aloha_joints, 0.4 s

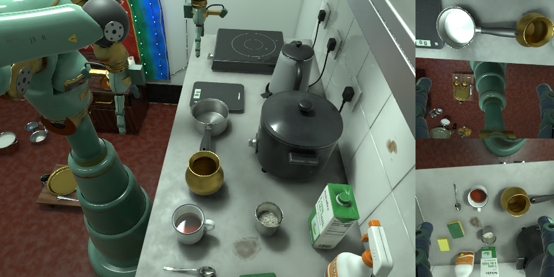R joints -17 128 33 117 126 -83 -49, 306 -225 1345, 0 0 -100, 0 100 0, 83, tips 0 -49 96, 0 49 97. L joints 98 28 -75 90 -83 108 -26, 403 71 1317, 0 0 -100, 0 -100 0, 83, tips 0 50 96, 0 -49 97. Torso joints 605. Camera 493 -607 1720, -7 66 -75, 99 10 0
[1.711, 0.493, -1.314, 1.574, -1.452, 1.885, -0.455, 1.00, 0.000, 0.050, 0.096, 0.000, -0.049, 0.097, -0.304, 2.230, 0.583, 2.036, 2.206, -1.447, -0.849, 1.00, 0.000, -0.049, 0.096, 0.000, 0.049, 0.097, 0.605]

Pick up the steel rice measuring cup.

[1.708, 0.490, -1.303, 1.573, -1.455, 1.895, -0.453, 1.00, 0.000, 0.050, 0.096, 0.000, -0.049, 0.097, -0.301, 2.228, 0.590, 2.032, 2.210, -1.457, -0.850, 1.00, 0.000, -0.049, 0.096, 0.000, 0.049, 0.097, 0.595]
